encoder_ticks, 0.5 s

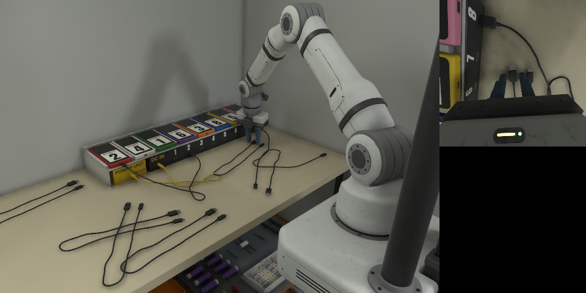R joints 18 50 87 -13 38 64, 654 -229 16, 5 -16 -98, -95 -30 0, 28. Torso joints 544. Base. Camera -250 708 600, 69 -58 -43, -65 -76 0
2256,2620,3033,1898,2481,2778,28,544,0,0,2048

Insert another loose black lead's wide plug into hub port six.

2256,2621,3032,1898,2480,2779,2,544,0,0,2048
